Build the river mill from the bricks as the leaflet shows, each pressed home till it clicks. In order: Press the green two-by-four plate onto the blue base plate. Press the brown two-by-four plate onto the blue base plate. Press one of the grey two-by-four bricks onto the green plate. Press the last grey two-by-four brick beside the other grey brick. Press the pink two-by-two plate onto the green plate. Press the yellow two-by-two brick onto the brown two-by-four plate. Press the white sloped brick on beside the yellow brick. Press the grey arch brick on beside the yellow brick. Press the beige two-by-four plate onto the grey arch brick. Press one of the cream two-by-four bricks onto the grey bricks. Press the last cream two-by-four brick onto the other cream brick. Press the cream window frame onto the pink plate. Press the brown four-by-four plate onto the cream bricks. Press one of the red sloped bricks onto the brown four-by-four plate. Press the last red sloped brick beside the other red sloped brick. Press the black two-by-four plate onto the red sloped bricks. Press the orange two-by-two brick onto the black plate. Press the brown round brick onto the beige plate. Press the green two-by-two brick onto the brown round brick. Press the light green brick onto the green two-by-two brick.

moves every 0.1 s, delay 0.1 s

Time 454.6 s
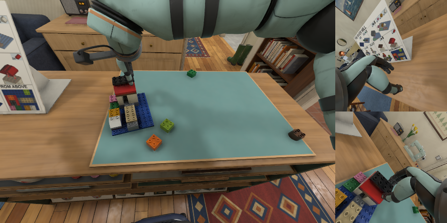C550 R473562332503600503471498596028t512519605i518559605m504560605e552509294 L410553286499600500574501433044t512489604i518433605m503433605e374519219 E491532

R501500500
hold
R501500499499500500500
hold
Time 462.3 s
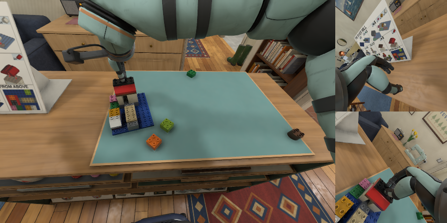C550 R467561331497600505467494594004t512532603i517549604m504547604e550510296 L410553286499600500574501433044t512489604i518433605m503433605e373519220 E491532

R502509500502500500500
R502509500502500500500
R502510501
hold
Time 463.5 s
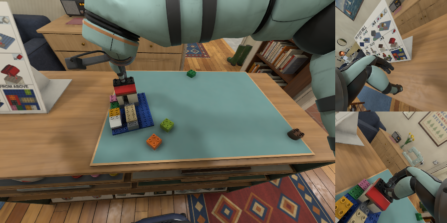C550 R468562330496599510467489594002t513533603i517549604m504546604e552510295 L410553286499600500574501433044t512489604i518433605m503433605e374519220 E491532

R502510499i500495499
Rt501508497
R502511499
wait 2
R502509500497501498500
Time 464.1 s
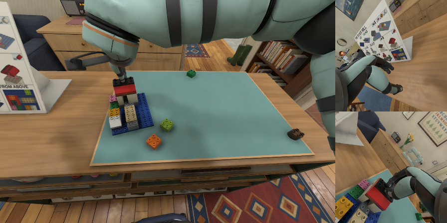C550 R468562330495599511468488594002t513533603i518550604m504547604e551510295 L410553286499600500574501433044t512489604i518433605m503433605e373519220 E491532

R502507500496501498500
R502505500496500498500
R502502500495500498500
R501500500495501497500
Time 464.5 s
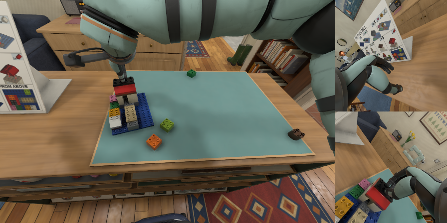C550 R468561330496600507468492595002t513533603i518549604m504547604e551510295 L410553286499600500574501433044t512489604i518433605m503433605e374519219 E491532

R501498500496501497500
R501496499496501498500t501507498
R501494498497501499500t500502500i500501501
R503495496t500492503i500503502m500503502
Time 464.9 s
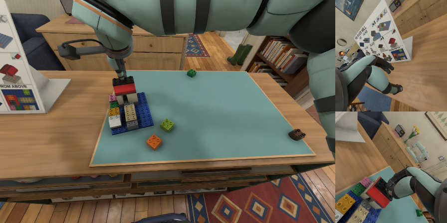C550 R468560329500600500470500595000t513538602i518546603m504547604e550509294 L410552286499600500574501433044t512489604i518433605m503433605e374519219 E491532

R504497494
R504499494
R503500494
R502499494
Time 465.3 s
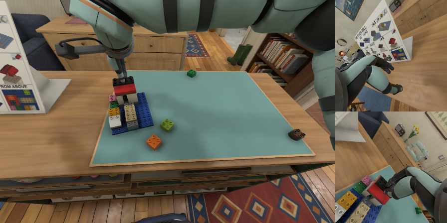C550 R469559328500600500470500595006t513531604i518549605m504549606e550508294 L410552286499600500574501433044t512489604i518433605m503433605e374519219 E491532

R502499495
R502499496
hold
hold
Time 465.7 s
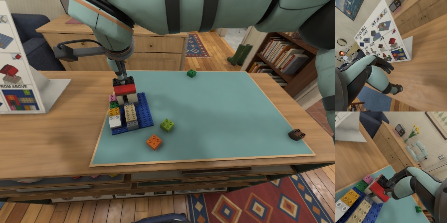C550 R469559326500600500470500595007t513530605i518549605m504549606e551508293 L410553286499600500574501433044t512489604i518433605m503433605e374519219 E491532

R502499499
hold
R501499499
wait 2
R501499500
R500500501
R500500501
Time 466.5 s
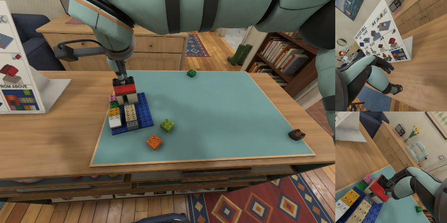C550 R469560326500600500470500595007t513530605i518549605m504549606e551508293 L410553286499600500574501433044t512489604i518433605m503433605e374519219 E491532

R500501501
R500502500
R501502499
R501503499
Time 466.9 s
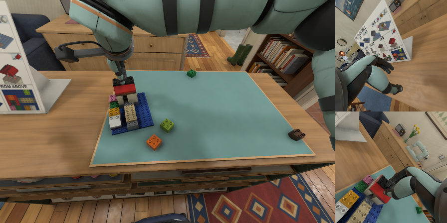C550 R469560327500600500470500595007t513530605i518549605m504549605e550508294 L410553286499600500574501433044t512489604i518433605m503433605e374519219 E491532

R501505499
R501506499m499500500
R501506499
Ri500501500
R502507499m500501501
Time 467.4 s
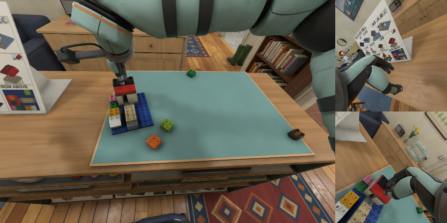C550 R468561327499600501470499595006t513530605i517548605m503548605e550509294 L410553286499600500574501433044t512489604i518433605m503433605e373519219 E491532

Ri501502501m500502501
R502506499
hold
Ri501503502
Rm500503502
R501504498i500504502
R501501498
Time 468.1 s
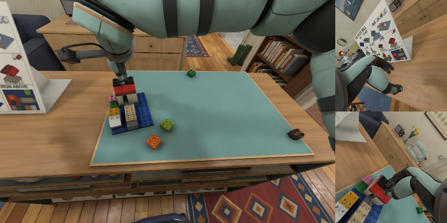C550 R468561327499600501470499595006t513530605i518548605m503549605e550509294 L410553286499600500574501433044t512489604i518433605m503433605e373519220 E491532

R502497497i500504501
R502493496
R502489496i500502500m500501500
R502489496i500499499m500499499
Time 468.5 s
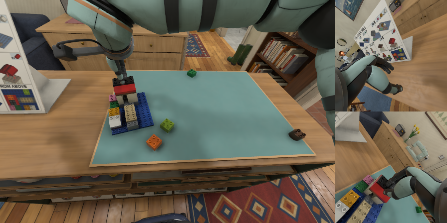C551 R469559326500600500470500595009t513530605i518551606m503551606e551508293 L410553286499600500574501433044t512489604i518433605m503433605e374519219 E491532

R502493497i500498499
hold
hold
Rm500499500
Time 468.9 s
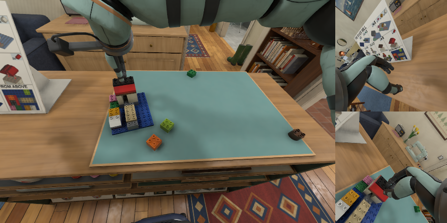C550 R469557325500600500470500595008t513530605i518550606m503550605e551506293 L410553286499600500574501433044t512489604i518433605m503433605e373519219 E491532

R501498498t500497500i500502500m500502500
R504498495500499500500t500492500i500508500m500508500
R508498491500497500500t500486500i500513500m500513500
R513497486500495500500t500483500i500517500m500513500
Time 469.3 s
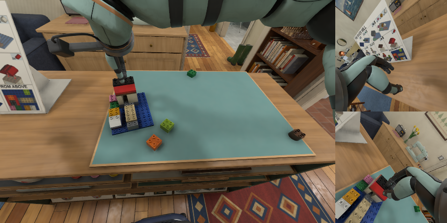C550 R470557324500600500469500595016t513525605i518554605m503554605e552506292 L410553286499600500574501433044t512489604i518433605m503433605e374519219 E491532

R517497481500494500500t500486500i500513500m500513500
R520502476499490500500
R521509472499487500500
R521513470499486500500
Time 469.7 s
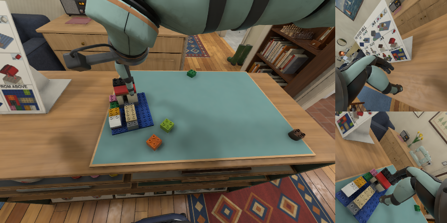C550 R477558315500600500457500590046t513510605i518568606m503568606e561505292 L410553286499600500574501433044t512489604i518433605m503433605e374519219 E491532

R521514469499485500500
R522515469499484499500
R522517468500484499500
R521519469499485500500
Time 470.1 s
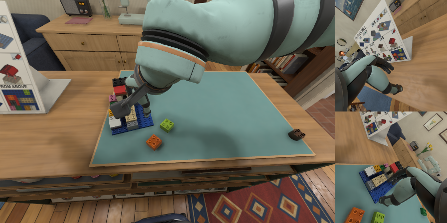C550 R486565302500600500438500578047t513509605i518569605m503569605e573508292 L410553286499600500574501433044t512489604i518433605m503433605e373519219 E491532

R519520471499486500500
R515521476499489500500
R510522482499492500500
R506522490499495499500
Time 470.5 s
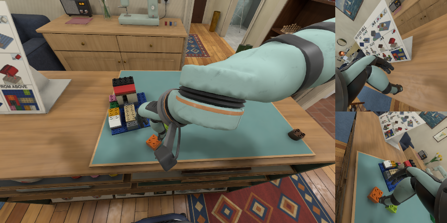C550 R493574291499600500424500565047t513509605i518569605m503569605e582513292 L410553286499600500574501433044t512489604i518433605m503433605e373519219 E491532

R503521496
R501516499
R501510500
R501505500
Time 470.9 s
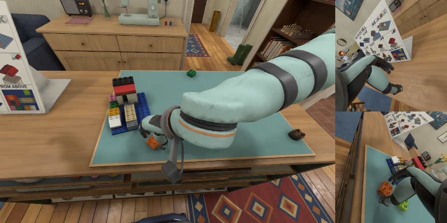C550 R494582289500600499422501563047t513509605i518569605m503569605e582518294 L410553286499600500574501433044t512489604i518433605m503433605e373519219 E491532

R501502499
hold
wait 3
R500498499t500504500i500497500m500497500
Rt500509500i500492500m500491500
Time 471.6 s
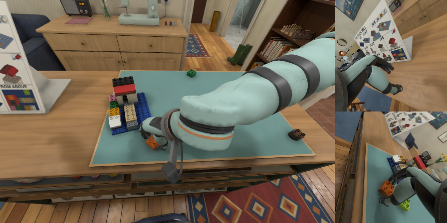C550 R494584289500600499422501563047t513509605i518569605m503569605e581519295 L410553286499600500574501433044t512489604i518433605m503433605e373519219 E491532

Rt500513500i500488500m500488500
R500499500t500512500i500488500m500488500
Rt500503499i500497499m500498499
Rt500506498i499497499m500499499
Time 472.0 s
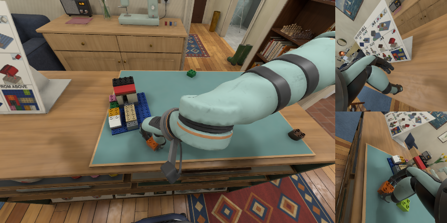C550 R494584290500600499422501563028t513518605i518559606m503558606e581519295 L410553286499600500574501433044t512489604i518433605m503433605e373519219 E491532

Rt501512497i499494498m500498498
Rt501514497i499493498
Ri500491498m500495499
Rt501513497
